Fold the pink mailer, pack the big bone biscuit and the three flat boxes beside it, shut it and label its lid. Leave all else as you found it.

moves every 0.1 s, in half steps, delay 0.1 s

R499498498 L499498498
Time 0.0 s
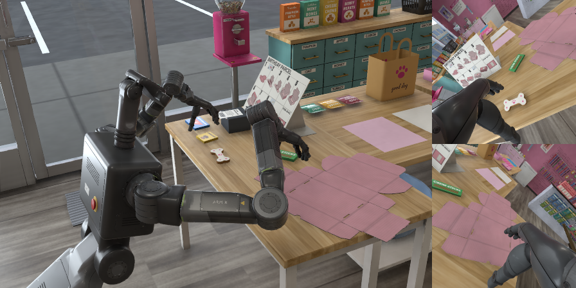C526 R549691605500600500587500550096t515488623i521606624m504606625r487607622l472604602e530685526 L476696690500600500413500451096t515512623i521394624m504394625r487393622l472396602e408701712

B502496499
B508486496
B517473492
B524461488
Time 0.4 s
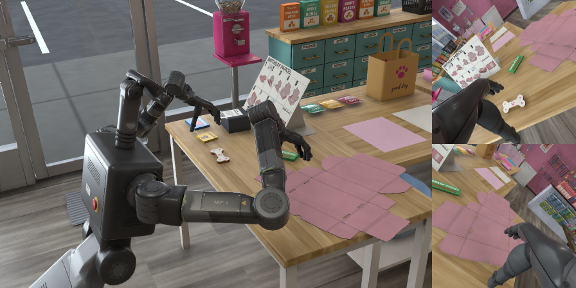C526 R551690602501600500587500549096t515488623i521606624m504606625r487607622l472604602e532685524 L479696688501600499413500451096t515512623i521394624m504394625r487393622l472396602e411701710

L508498493 B528454485
B530451484
R494494500 B529453485
B525458488
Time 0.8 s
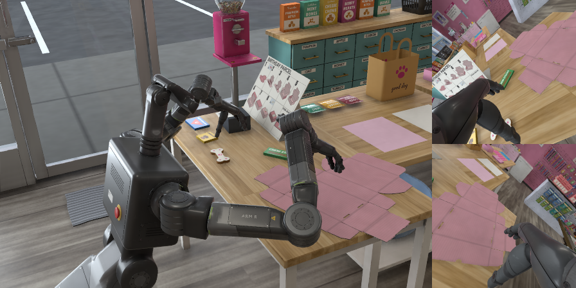C526 R575691583500600500589500545096t515488623i521606624m504606625r487607622l472604602e549685508 L506696673500600500411500455096t515512623i521394624m504394625r487393622l472396602e436701699

B519468491
B511481494
hold
hold
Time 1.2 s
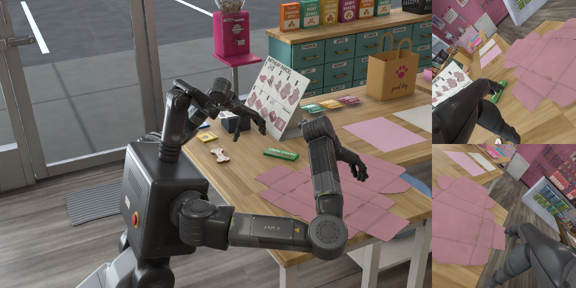C526 R587691572499600500590500543096t515488623i521606624m504606625r487607622l472604602e561685496 L521696663500600500410500457096t515512623i521394624m504394625r487393622l472396602e453701690

hold
hold
hold
hold
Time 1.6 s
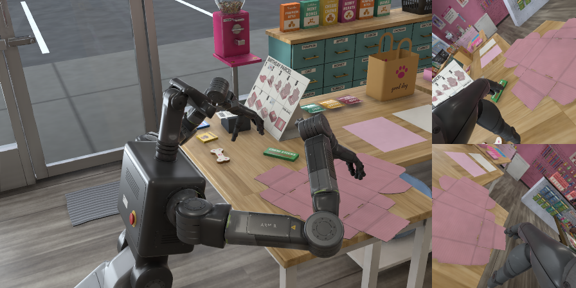C526 R585691573500600500590500543096t515488623i521606624m504606625r487607622l472604602e561685496 L519696664500600500410500457096t515512623i521394624m504394625r487393622l472396602e453701690

hold
hold
hold
R500500500
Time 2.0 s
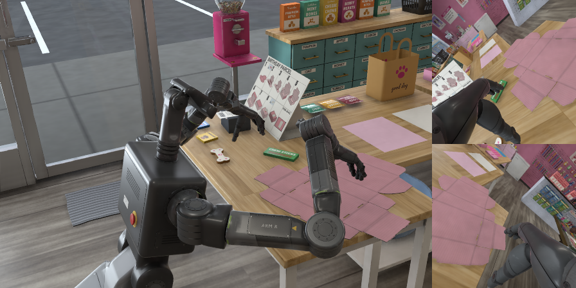C526 R585691573500600500590500543096t515488623i521606624m504606625r487607622l472604602e561685496 L519696664500600500410500457096t515512623i521394624m504394625r487393622l472396602e453701690

R499500504504500501500
R499502509507500502500
R498502511510500503500
R497504516512500504500e498504494
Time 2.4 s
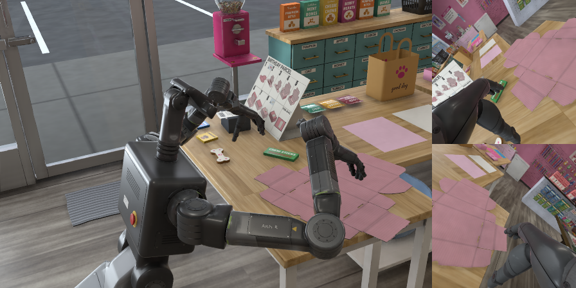C526 R586692574499600503590500543096t515488623i521606624m504606625r487607622l472604602e561686496 L519696664500600500410500457096t515512623i521394624m504394625r487393622l472396602e453701690

R496504520517500507500
R496506525522502507500e499508492
R495506529524502509500
R494504532527502510500e497512492
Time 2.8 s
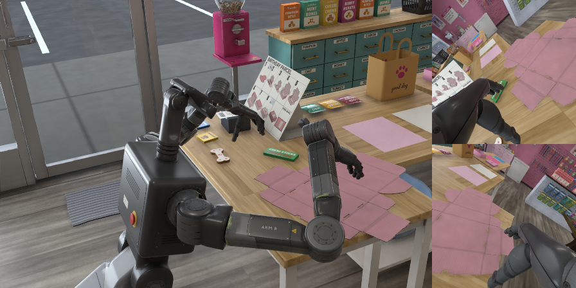C526 R585693580494599516591498542096t515488623i521606624m504606625r487607622l472604602e561687494 L519696664500600500410500457096t515512623i521394624m504394625r487393622l472396602e453701690

R491502535530502513500e496510489
R491502535533502516500
R490502537534502520500e496518489
R490498539537504521500e495514487
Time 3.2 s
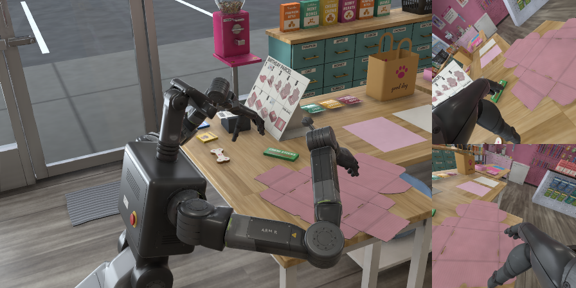C526 R583694588484592537591499541096t515488623i521606624m504606625r487607622l472604602e560690493 L519696664500600500410500457096t515512623i521394624m504394625r487393622l472396602e453701690

R488494540541506522500e493516486
R486492539545506527500e493522486
R487482536546506530500e493520486
R488480534547506532500e493522486
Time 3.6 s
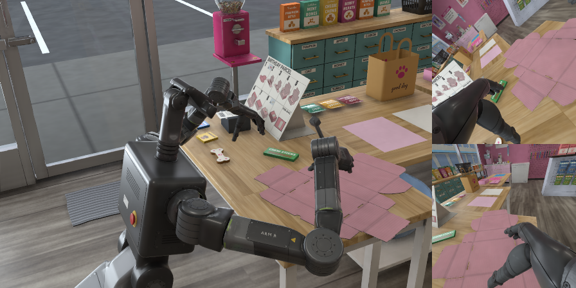C526 R580692598471573562592504538096t515488623i521606624m504606625r487607622l472604602e559693490 L519696664500600500410500457096t515512623i521394624m504394625r487393622l472396602e453701690

R491474530550508536500e492522484
R493470523552508539500e492522482
R497466516553508543500e490522482
R501460508556508546500e487522481
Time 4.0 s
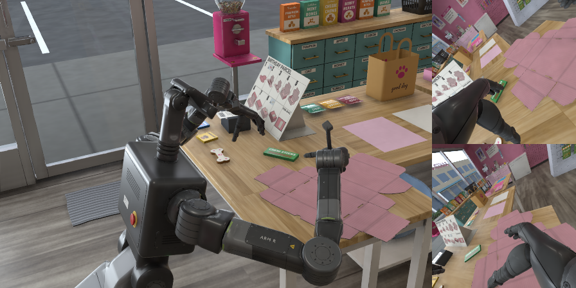C526 R578685605460537584592516537096t515488623i521606624m504606625r487607622l472604602e557697486 L519696664500600500410500457096t515512623i521394624m504394625r487393622l472396602e453701690

R506456500557508550500e487524481
R516456490560508551500e487524481
R523454480561508553500e487522481
R523450475562504551500e488520485
